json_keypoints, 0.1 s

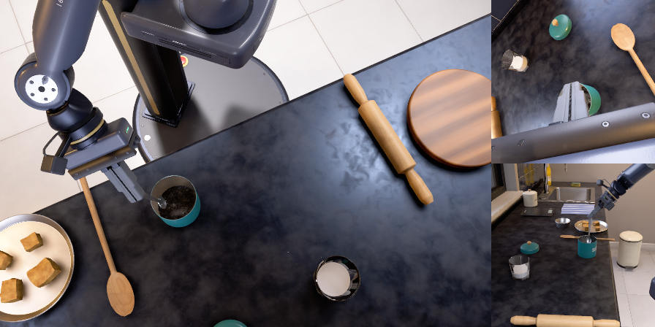R 102 -475 174, 58 -37 -73, -76 -56 -32, 1. Camera 334 -581 899, -10 28 -95, 94 34 0
{"arm": {"points": [32.8, -430.8, 260.6, 110.3, -469.6, 176.9, 94.3, -481.4, 170.2]}}

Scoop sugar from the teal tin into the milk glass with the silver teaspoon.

{"arm": {"points": [32.7, -430.5, 229.6, 109.5, -469.6, 145.5, 94.2, -480.9, 139.1]}}
